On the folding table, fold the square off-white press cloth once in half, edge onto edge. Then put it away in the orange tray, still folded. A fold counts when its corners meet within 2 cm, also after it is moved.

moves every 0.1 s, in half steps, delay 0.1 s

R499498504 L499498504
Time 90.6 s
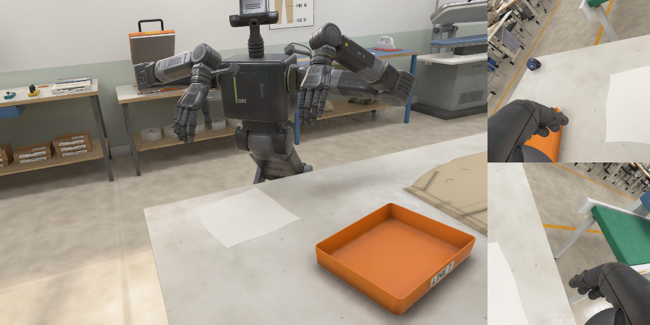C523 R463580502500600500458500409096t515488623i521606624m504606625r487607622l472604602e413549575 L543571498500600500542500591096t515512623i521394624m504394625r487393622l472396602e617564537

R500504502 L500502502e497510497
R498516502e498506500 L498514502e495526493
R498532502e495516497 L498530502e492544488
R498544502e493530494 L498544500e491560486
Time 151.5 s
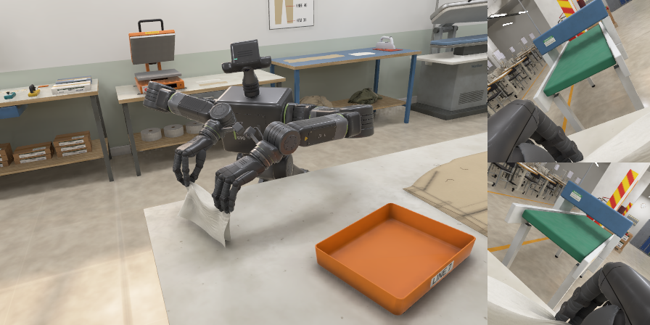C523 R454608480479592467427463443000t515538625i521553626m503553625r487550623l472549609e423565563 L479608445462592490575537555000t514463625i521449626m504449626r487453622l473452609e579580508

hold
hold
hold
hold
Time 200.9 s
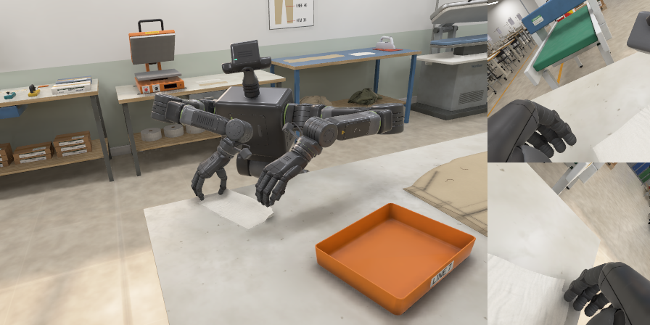C523 R467634508496599511407500464044t516523623i521583625m504580624r487580622l472582609e429574557 L511617465472596497578524558042t515482625i521425626m504425625r487424622l473422609e608584523

Rt499498501r500494500l500495500
Rt499497500l500496500
R501502504503500497500t499494501i500499500m500502500r500502500l500501501
R499500504503500495500t500488501i500504500m500508500r500509500l501506501
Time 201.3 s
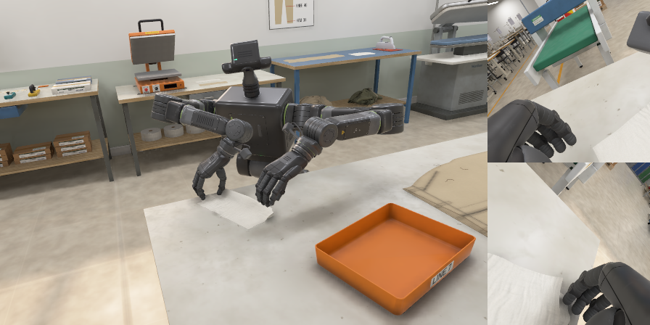C523 R467634508496599511407500464039t515523624i521579625m504575625r487573622l472575609e428574557 L511617465472596497578524558042t515482625i521425626m504425625r487424622l473422609e608584523

Rt500486501i500507500m500511500r500513500l500513500
R499500504501500496500t500489500i500507500r500511500l501509499
Ri501508500
Rt500497500i501507500l500503499
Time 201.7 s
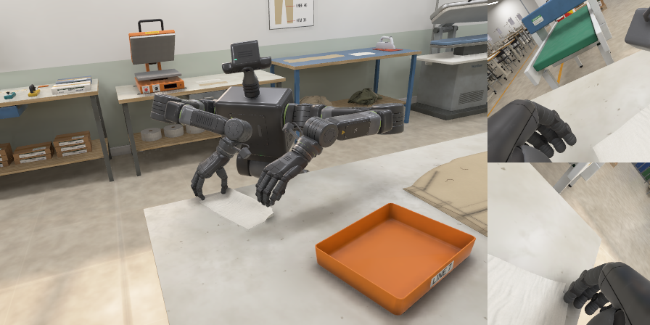C523 R467634508498599512407502464059t515510625i520583625m504585625r487585622l472586610e428574557 L511617465472596497578524558042t515482625i521425626m504425625r487424622l473422609e608584523

Rl500502500
R500502502
hold
hold
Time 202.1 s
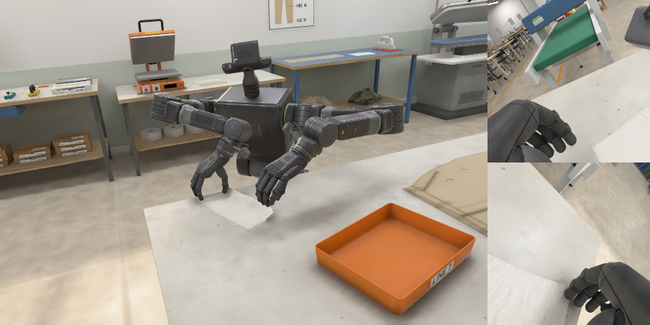C523 R467634508498599512407503464065t515507625i521587625m504586625r487587622l473589609e428574557 L511617465472596497578524558042t515482625i521425626m504425625r487424622l473422609e608584523

R497486503
R497470505500500500500
R497454516494498501500i500499500e495464515
R498450528489494504500i500497500e495446525
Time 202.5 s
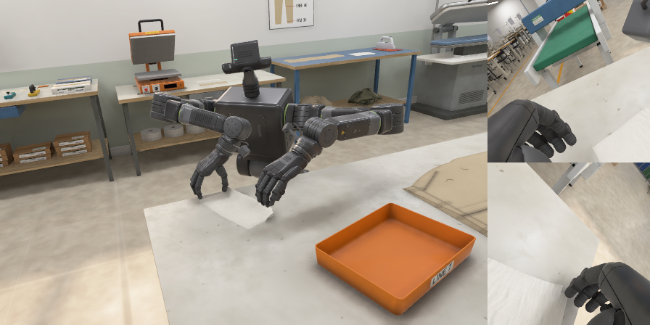C523 R467631508498599512407503464066t515507625i521589625m504586625r487587622l473589609e428573557 L511617465473596497578524558042t515482625i521425626m504425625r487424622l473422609e608584523

R497454532489494506500e498436530
R496464528491496504500e503448525
R497480516e503470515
R497492505498500500500
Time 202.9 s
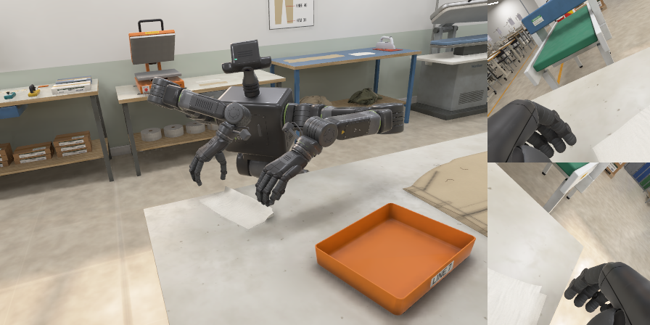C523 R466622513495600504408497461065t515507625i521587625m504586625r487587622l473589609e426560564 L511617466472596497578524558042t515482625i521425626m504425625r487424622l473422609e608584523

hold
hold
R498484520e501476515 L497498505500492500500t500502500i500497500m500497500r500498500l500498500
R497468540e501452531 L494498507502484498500t500505500i500494500m500494500r500495500l500495500
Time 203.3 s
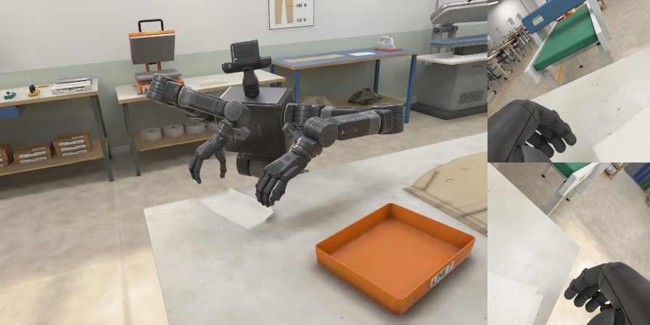C523 R466622513495600504408497461065t515507625i521587625m504586625r487587622l473589609e426559564 L511617465472596497578524558042t515482625i521425626m504425625r487424622l473422609e608584523

R494454558e500434547 L490498508502476498500m500495500
R494450566e495440550 L488500510505470497500
R493444572e487450550 L486500509505466497500
R493444572 L488504510505464497500
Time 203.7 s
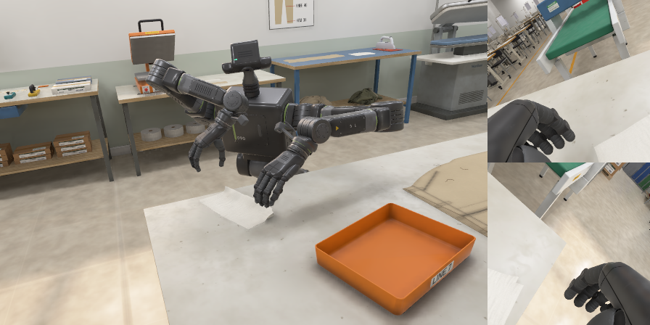C523 R465614523495600503408497461065t515507625i521587625m504586625r487587622l473589609e426548573 L509618466474596495568522570052t515486625i521420626m504420625r487420622l473418609e607582523

R491446568 L488502510504464499500
R495452562 L488502510505464497500e478478489
R495460552 L486500509505464497500e474472488
R495470540 L486500509504464499500
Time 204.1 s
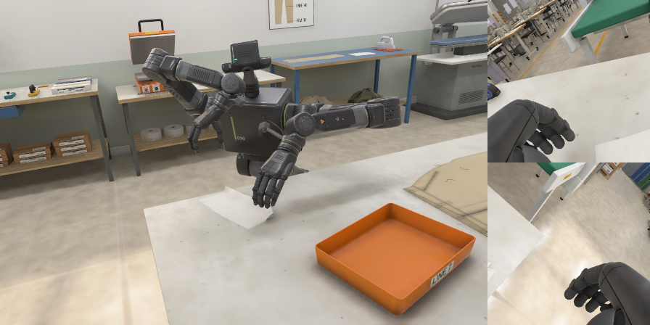C523 R464602539495600503408497461065t515507625i521587625m504586625r487587622l473589609e421539584 L507619468478597492546517587052t515487625i521419626m504420625r487420622l473418609e602576521

R497484524 L486504509505464497500
L486500507505464497500
L488500510504464499500
R500498502 L488500510504464499500
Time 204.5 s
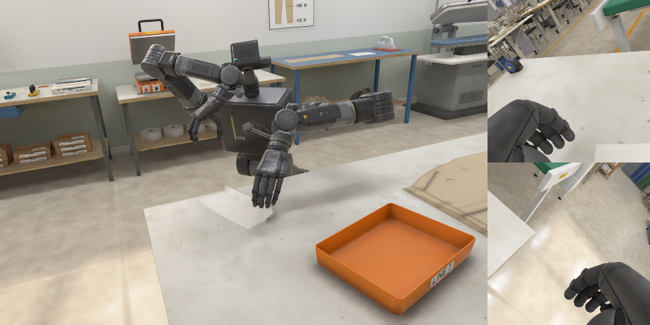C523 R463599543495600503408497461065t515507625i521587625m504586625r487587622l473589609e420538586 L504619469481598490525514596052t515487625i521419626m504420625r487420622l473418609e596573518

L488500510505464497500e452472486
L486500509505466497500e448470487
L486502509505464497500
L486502509507464497500
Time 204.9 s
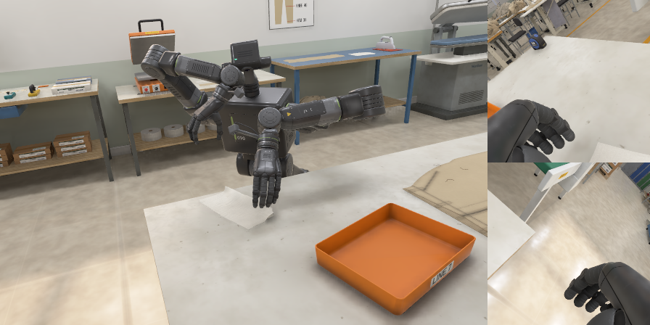C523 R463599542495600504408497461065t515507625i521587625m504586625r487587622l473589609e420538586 L502620470485598489500511599052t515487625i521419626m504420625r487420622l473418609e587568515

L488502508507464497500
L486500507505464497500
L486502509505466497500
L486502509505466497500
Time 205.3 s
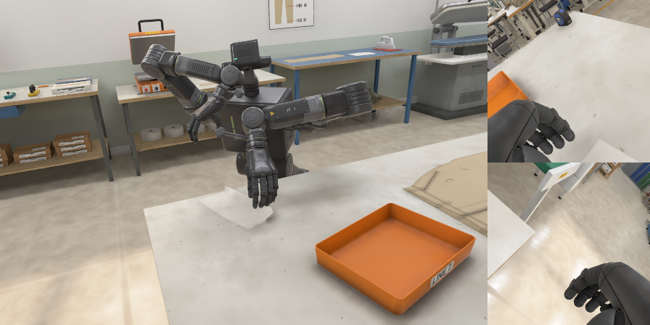C523 R463599542495600504408497461065t515507625i521587625m504586625r487587622l473589609e420538586 L500621471490599490474507596052t515487625i521419626m504420625r487420622l473418609e576565512

L488502510505464497500e444490494
L488500510505464497500e444490496
L488500508504466499500e451492498
L489500506504468499500
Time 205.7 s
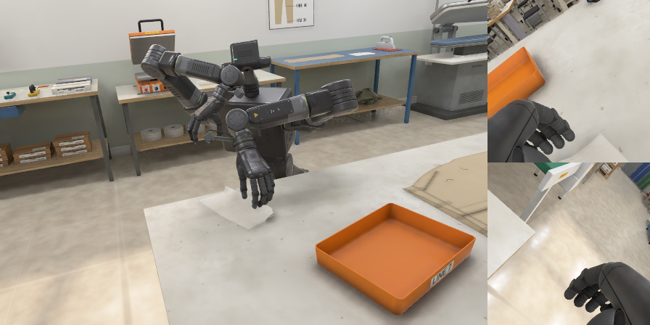C523 R463599542495600504408497461065t515507625i521587625m504586625r487587622l473589609e420538586 L497622473494599492450504586052t515487625i521419626m504420625r487420622l473418609e565563511

L490500506504474499500
L492500507502480498500
L495500503500488498500
hold
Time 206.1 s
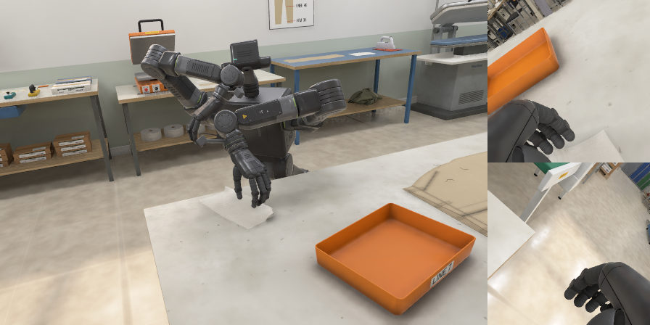C523 R463599542495600504408497461065t515507625i521587625m504586625r487587622l473589609e420538586 L495622474496600493433502574052t515487625i521419626m504420625r487420622l473418609e556563510

hold
L502496502
hold
R500498502
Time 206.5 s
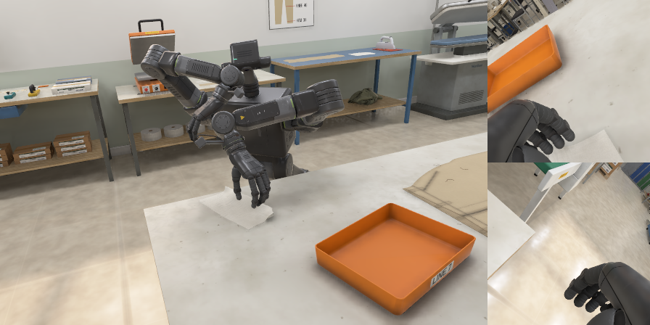C523 R463599542495600504408497461065t515507625i521587625m504586625r487587622l473589609e420538586 L495622474497600493433503574052t515487625i521419626m504420625r487420622l473418609e556563510

hold
hold
L502496502
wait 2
L500498502
L498510502
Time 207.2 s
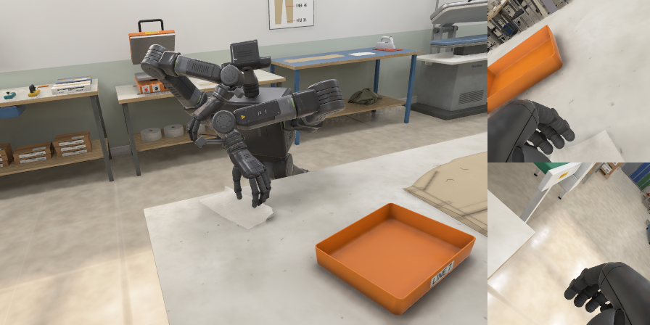C523 R463599542495600504408497461065t515507625i521587625m504586625r487587622l473589609e420538586 L495622474497600493433503574052t515487625i521419626m504420625r487419622l473418609e556563510

L497532505
L497546505
L499546506
L499538504
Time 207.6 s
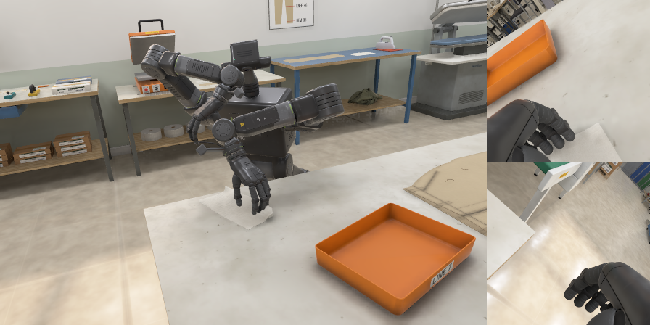C523 R463599542495600504408497461065t515507625i521587625m504586625r487587622l473589609e420538586 L495629474497600493433503574052t515487625i521419626m504420625r487419622l473418609e556565509

L499530504
L500518502e494504499
hold
hold
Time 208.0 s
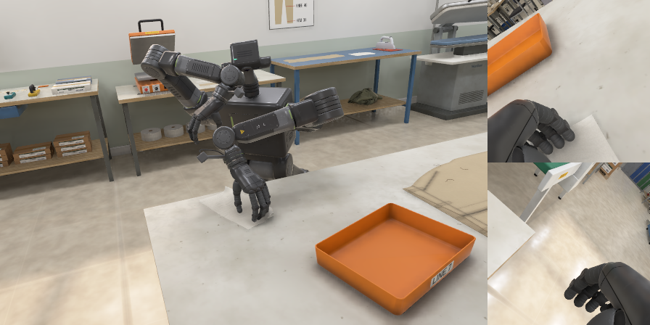C523 R463599543495600504408497461065t515507625i521587625m504586625r487587622l473589609e420538586 L495634474496600493433502574052t515486624i521419626m504419625r487419622l473418609e555568508

hold
Lt500501500
Lt500494500i500505500m500505500r500505500l500504500
hold
Lt500495500i500505500m500505500r500505500l500504500
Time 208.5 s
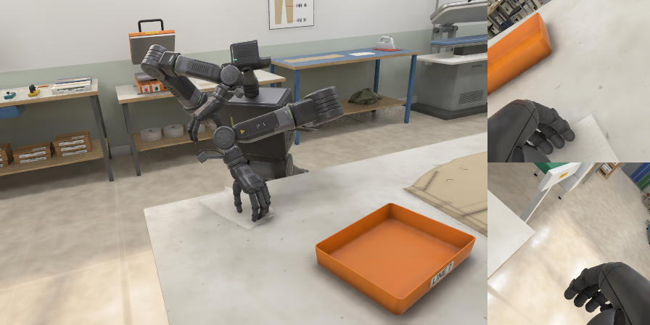C523 R463599542495600504408497461065t515507625i521587625m504586625r487587622l473589609e420539586 L495634474496600494433502574051t515486624i521420626m504420625r487420622l473418609e555568508

Lt500495500i500506500m500505500r500505500l500504500
Li500506500m500505500r500505500l500504500
Li500506500m500505500r500505500l500504500
Lt500495500i500507500m500505500r500505500l500505500
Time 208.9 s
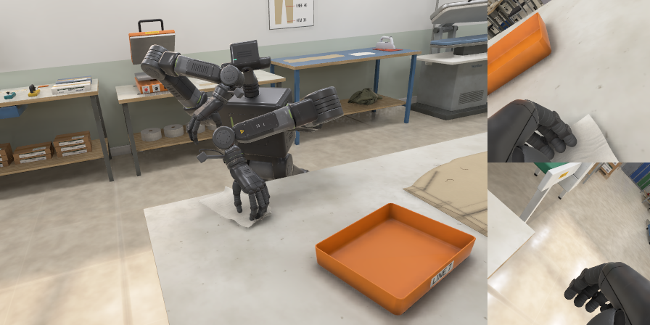C523 R463599543495600504408497461065t515507625i521587625m504586625r487587622l473589609e420539586 L494634475496600494433502574043t515485624i521428626m504426625r487428622l473424609e555568508

Lt500494500i500506500m500505500r500505500
Li500507500m500505500r500505500l500505500
Lt501498500i500507500m500505500r500505500l500505500
Li500507500m500505500r500505500l500505500
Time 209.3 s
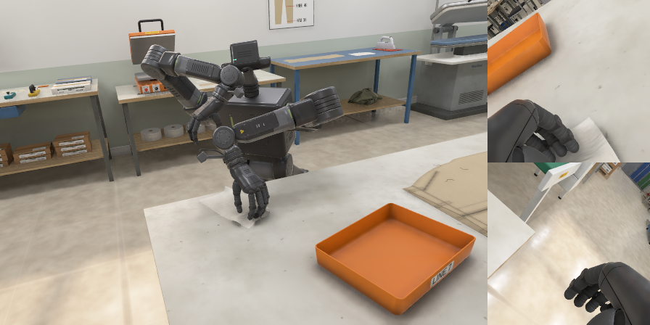C523 R463599543495600504408497461065t515507625i521587625m504586625r487587622l473589609e420539586 L494634475496600494433502574035t514485625i521437626m504432625r487435622l472431609e555568508

Li500507500m500505500r500505500l500505500
Li500507499m500505500r500505500l500505500
Li500507499m500505500r500505500l500505500
Li500507499m500505500r500505500l500506500
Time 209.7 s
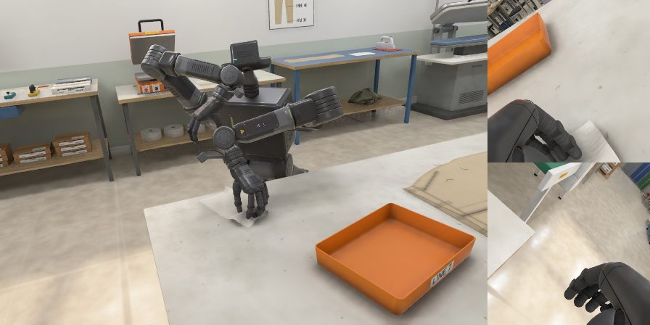C523 R463599543495600504408497461065t515507625i521587625m504586625r487587622l473589609e420539586 L495634474496600494433502574030t515486625i521445626m504437625r487440622l472436609e555568508

Lm500505500r500505500l500506500
Li500505499m500505500r500506500l500506500
Lm500505500r500506500l500506500
Lm500505500r500506500l500506500
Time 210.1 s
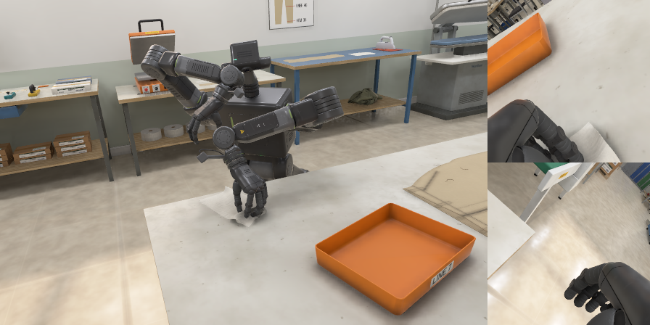C523 R463599543495600504408497461065t515507625i521587625m504586625r487587622l473589609e420539586 L495634474496600493433502574024t515486625i521452625m504442625r487447622l472444609e555568508

Lm500505500l501506500
Lm500505500
Lt500498500m500505500
Lm500505500
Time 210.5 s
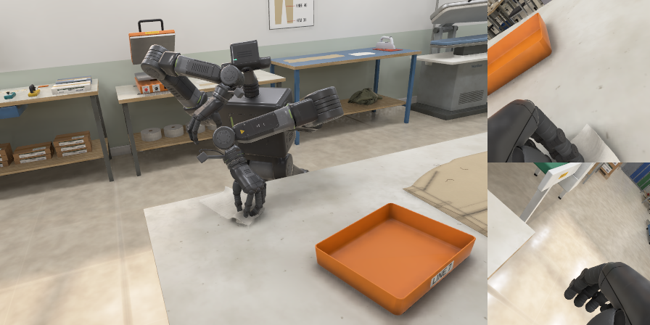C523 R463599543495600504408497461065t515507625i521587625m504586625r487587622l473589609e420539586 L495634474496600493433502574020t515485625i521454624m504448625r487452622l472451610e555568508

Lt500490500m500499500
Lt501478497i499506498m500501499
Lt502467493i498511495m501504498
Lt503463488i498514493m501509496
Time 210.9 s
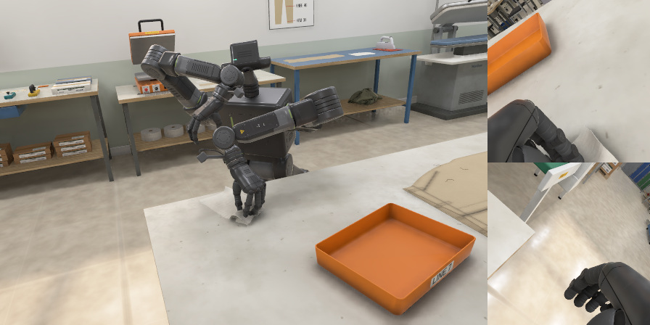C523 R463599543495600504408497461065t515507625i521587625m504586625r487587622l473589609e420539586 L494634475496600494433502574012t515480625i521455624m504451625r487453622l473451610e555568508

Lt503472490i498511494
Lt503473490m500508497
Lt503472490
Lm501508497
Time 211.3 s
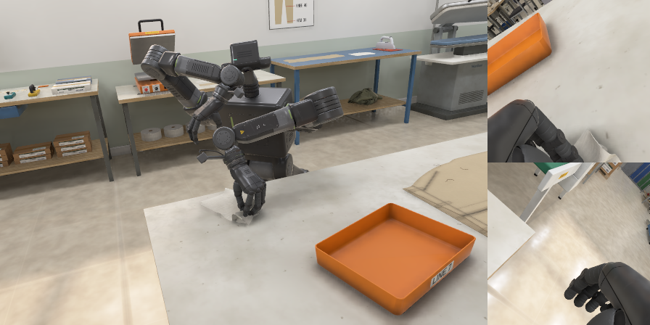C523 R463599542495600504408497461065t515507625i521587625m504586625r487587622l473589609e420539586 L495634474496600493433502574000t515469623i520456623m504454624r487453622l473451610e555568508

Lt503473489m502507497
Lt503473489
hold
hold
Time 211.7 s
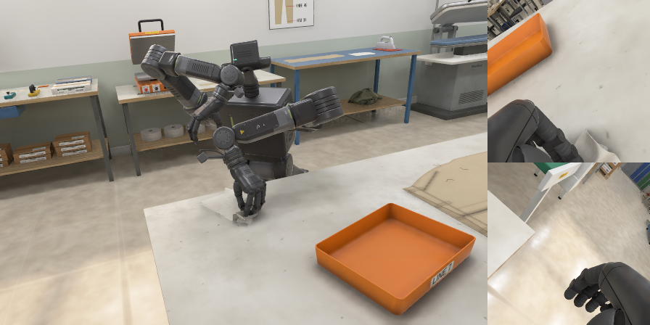C523 R463599543495600504408497461065t515507625i521587625m504586625r487587622l473589609e420539586 L495634474497600493433503574000t516468623i520455624m505454624r487453622l473451610e555568508

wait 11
L500492502
L500476502
L500456500
L502442502
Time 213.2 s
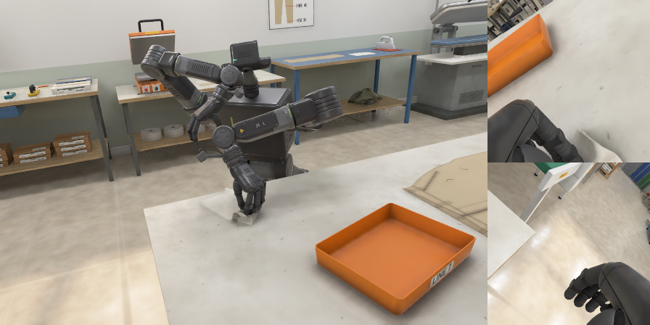C523 R463599542495600504408497461065t515507625i521587625m504586625r487587622l473589609e420539586 L495632474497600494433503574000t515468623i520455624m506454625r487453622l473451610e555567508

L501430504
L499422504
L500416502e502460521
L500412500e498446530
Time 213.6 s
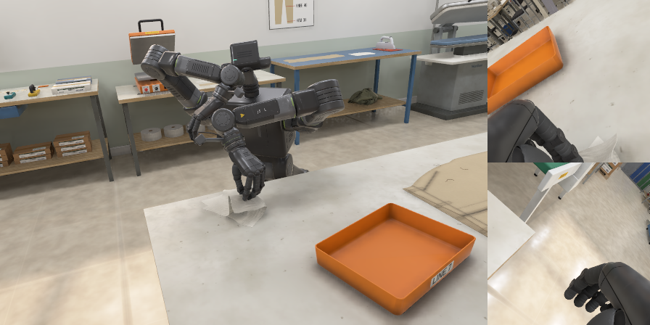C523 R463599543495600504408497461065t515507625i521587625m504586625r487587622l473589609e420538586 L495619474497600493433503574000t515468623i520455624m506454625r487453622l473451610e556562511

L502408500500502500500e499446533
L504406499500504500500e500456529
L511408494500506498500
L517410489498508498500
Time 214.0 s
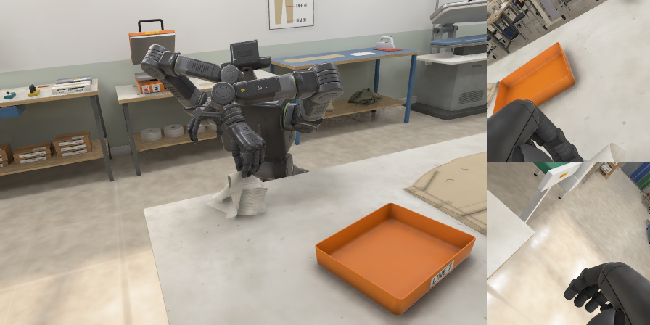C523 R463599543495600504408497461065t515507625i521587625m504586625r487587622l473589609e420538586 L495600474496600493434502575000t515468623i520455624m506454625r487453622l473451610e556551517

L526416483497514497500
L535422479497518497500t503473489
L550432470497524495500e544488514
L559446462497530495500e557496512
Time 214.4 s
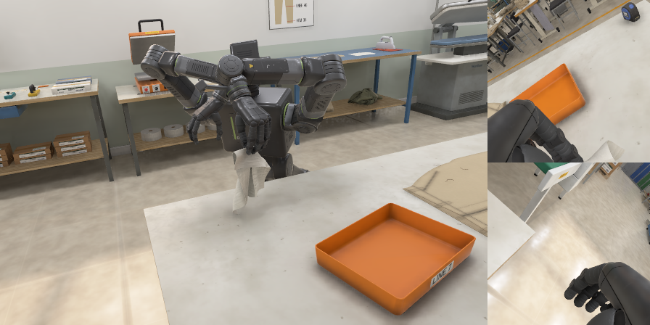C523 R463599542495600504408497461065t515507625i521587625m504586625r487587622l473589609e420538586 L501583470498600493441504581000t515468623i520455624m506454625r487453622l473451610e561547521

L565462457495534495500
L567476455495536493500
L569482458495536493500
L570488458495536493500
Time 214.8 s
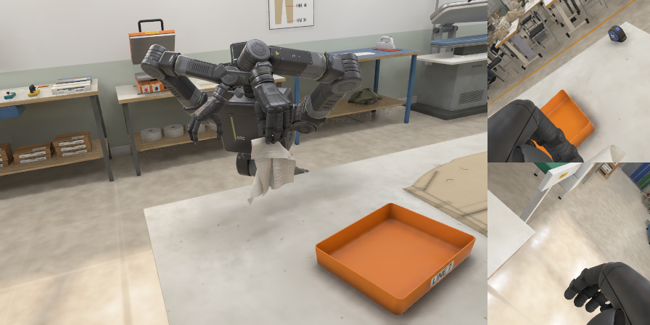C523 R463599542495600504408497461065t515507625i521587625m504586625r487587622l473589609e420538586 L514574461500600491461508592000t515468623i520455624m506454625r487453622l473451610e574548522

L570492462493536494500
L572494462493536494500
L575494465495536493500
L577494467495536493500
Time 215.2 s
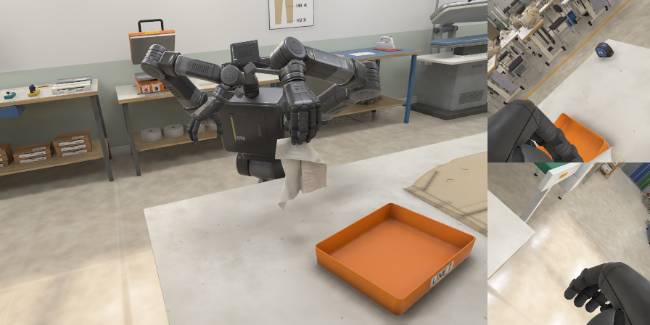C523 R463599542495600504408497461065t515507625i521587625m504586625r487587622l473589609e420538586 L529573452501599487487513598000t515468623i520455624m506454625r487453622l473451610e588555523

L578496470495536493500
L581496475495536495500e552538513
L583498477495538495500e548532516
L587498478495538493500
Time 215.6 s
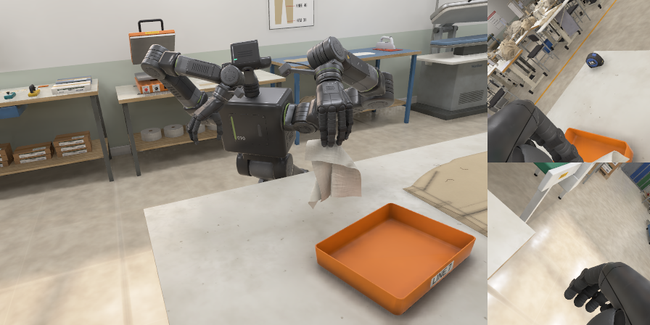C523 R463599542495600504408497461065t515507625i521587625m504586625r487587622l473589609e420538586 L546572445502599484514516598000t515468623i520455624m506454625r487453622l473451610e600563525

L586500480495536493500
L586500482495536493500
L585500484495536493500
L583500485495534493500
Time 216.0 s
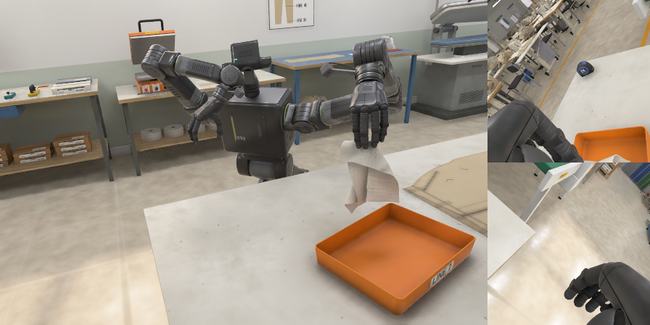C523 R463599542495600504408497461065t515507625i521587625m504586625r487587622l473589609e420538586 L566573440501598480543518589000t514468623i520455624m506454625r487453622l473451610e608571528

L579502486495532495500
L570500489495528495500e500500500
L559500490495524495500
L550498495497520495500
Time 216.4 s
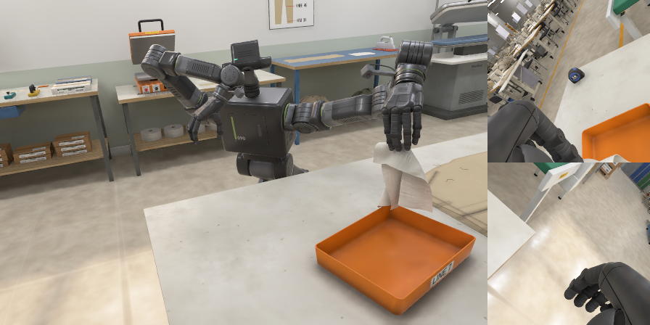C523 R463599542495600504408497461065t515507625i521587625m504586625r487587622l473589609e420538586 L581574436500597477560518578000t514468623i520456624m506454625r487453622l473451610e609572528

L540500496499518496500
L529498496499514496500
L516498499
hold
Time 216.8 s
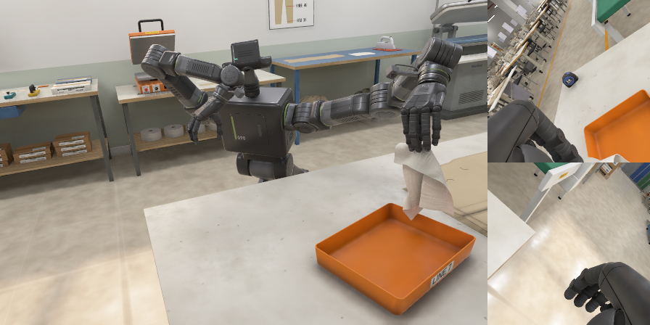C523 R463599542495600504408497461065t515507625i521587625m504586625r487587622l473589609e420538586 L590574435499597476570518569000t514468623i520456624m506454625r487453622l473451610e606571526

L499496504
hold
hold
hold
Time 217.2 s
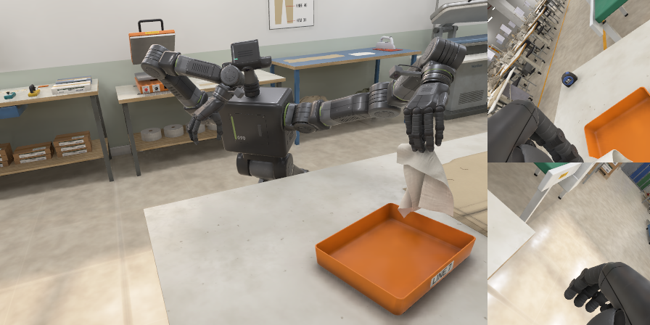C523 R463599542495600504408497461065t515507625i521587625m504586625r487587622l473589609e420538586 L591574435500597476570517569000t514468623i520456624m506454625r487453622l473451610e606571526

hold
hold
hold
hold
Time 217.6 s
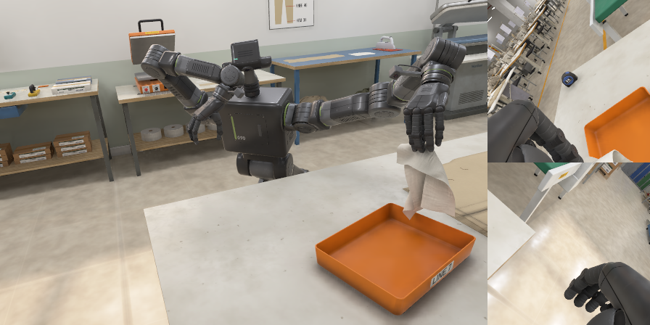C523 R463599542495600504408497461065t515507625i521587625m504586625r487587622l473589609e420538586 L591574435500597476570517569000t514468623i520456624m506454625r487453622l473451610e606571526

hold
hold
hold
hold
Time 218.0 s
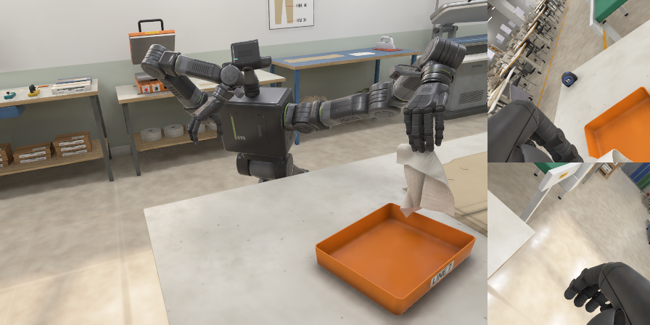C523 R463599542495600504408497461065t515507625i521587625m504586625r487587622l473589609e420538586 L591574435500597476570517569000t514468623i520456624m506454625r487453622l473451610e606571526

hold
hold
hold
hold
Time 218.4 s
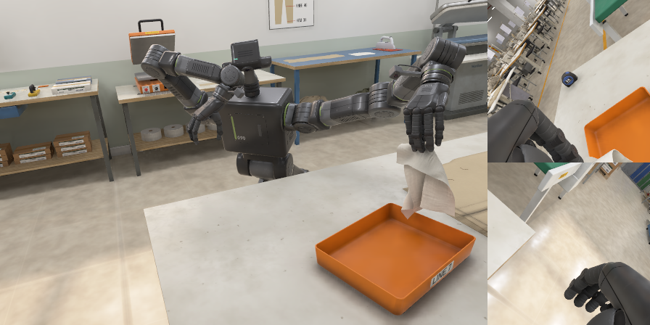C523 R463599542495600504408497461065t515507625i521587625m504586625r487587622l473589609e420538586 L591574435500597476570517569000t514468623i520456624m506454625r487453622l473451610e606571526

hold
hold
hold
hold
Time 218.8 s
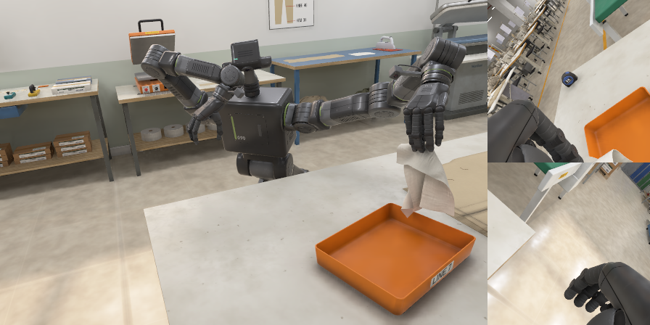C523 R463599542495600504408497461065t515507625i521587625m504586625r487587622l473589609e420538586 L591574435500597476570517569000t514468623i520456624m506454625r487453622l473451610e606571526

hold
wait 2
R495498497493496496500 L495480505
R490498488488494491500 L490462508
R485496483481492484500 L481446510
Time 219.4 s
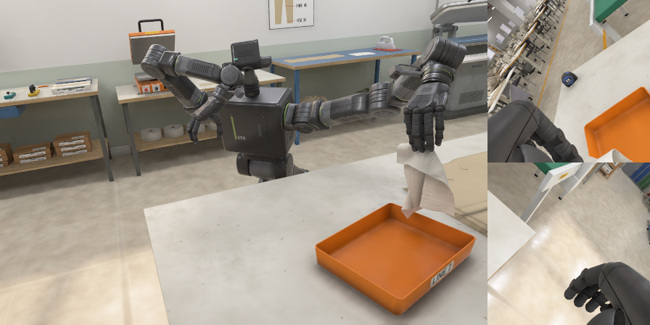C523 R463599542496600502408497460065t515507625i521587625m504586625r487587622l473589609e419539587 L591573435500597476570517569000t514468623i520456624m506454625r487453622l473451610e605570526

R484496480478490481500 L475442511502500502500
R481496475474490478500 L462442514505500505500
R481498473474490478500 L445448517510500508500
R481498473474488478500 L431464518515500514500
